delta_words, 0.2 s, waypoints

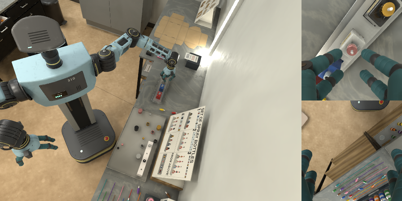R -369 799 190, 0 100 0, 85 0 52, 112, tips 19 -66 131, 19 66 131, -19 66 131, -19 -66 131. L 265 1096 846, 0 100 0, 94 0 34, 26, tips 19 21 131, 19 -21 131, -19 -21 131, -19 21 131. Base. Camera 1198, 11 86 50, 99 -13 0

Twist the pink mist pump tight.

R right 0 L right 8 away 5 ccw 29t500500500i500500500m500500500r500500500 B500500500
